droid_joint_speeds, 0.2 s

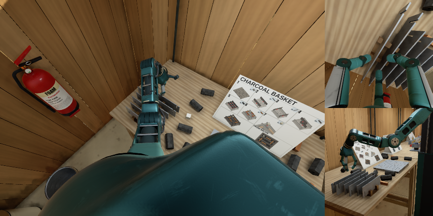R joints 40 41 67 -26 -77 -139, 484 -394 141, 0 0 -100, -15 99 0, 44, tips 0 -30 152, 26 15 152, -26 15 152. Torso joints 786. Base. Camera 80 -46 806, 38 -35 -86, -67 -74 0

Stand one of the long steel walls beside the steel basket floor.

[-0.01, 0.00, -0.08, -0.01, 0.07, 0.05, 0.76, 0.000, 0.016, 0.000, -0.016, -0.008, 0.000, 0.016, -0.008, 0.000, 0.000, 0.000, 0.000, 0.00]
